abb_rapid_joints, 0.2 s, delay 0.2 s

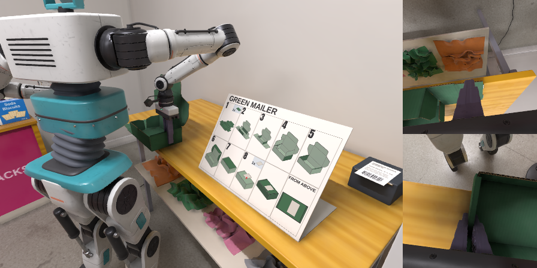R joints 93 35 -127 124 72 -60 123, 319 -149 810, -1 0 -100, 52 86 0, 9. L joints -5 63 -35 130 24 -44 30, 395 209 811, 56 -32 -76, 51 86 1, 0. Torso joints 396. Base. Camera -468 -657 1264, 83 37 -42, 39 -92 -3
T_ROB_R: MoveAbsJ [93.5,35.0,-126.9,123.5,71.9,-59.6,123.5], vmax, fine, tool0;
T_ROB_R: g_MoveTo 9.0;
T_ROB_L: MoveAbsJ [-5.0,62.9,-34.6,129.5,23.9,-44.3,29.7], vmax, fine, tool0;
T_ROB_L: g_MoveTo 0.0;
Set_torso [396.3];
Set_base [0.0,0.0,0.0];

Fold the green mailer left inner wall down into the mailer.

T_ROB_R: MoveAbsJ [93.5,35.0,-126.9,123.6,71.7,-59.6,123.6], vmax, fine, tool0;
T_ROB_R: g_MoveTo 6.1;
T_ROB_L: MoveAbsJ [-7.3,63.5,-34.2,127.7,22.7,-39.3,30.0], vmax, fine, tool0;
Set_base [0.1,0.0,0.0];
